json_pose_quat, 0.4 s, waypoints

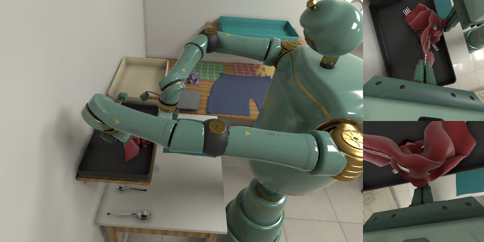R 499 -14 355, 17 7 -98, -1 -100 -7, 3. L 609 87 422, -9 -43 -90, -88 46 -13, 3. Base. Camera 428 645 1028, 0 -74 -68, -100 -4 5
{"right": {"position": [0.499, -0.014, 0.355], "rotation": [0.033, -0.996, 0.006, -0.086], "gripper": 0.003}, "left": {"position": [0.609, 0.087, 0.422], "rotation": [0.153, 0.491, -0.841, 0.167], "gripper": 0.003}, "base": [0.000, 0.000, 0.000]}

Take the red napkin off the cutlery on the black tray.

{"right": {"position": [0.506, -0.022, 0.419], "rotation": [0.047, -0.992, 0.078, -0.093], "gripper": 0.004}, "left": {"position": [0.613, 0.089, 0.415], "rotation": [0.135, 0.518, -0.824, 0.184], "gripper": 0.004}}
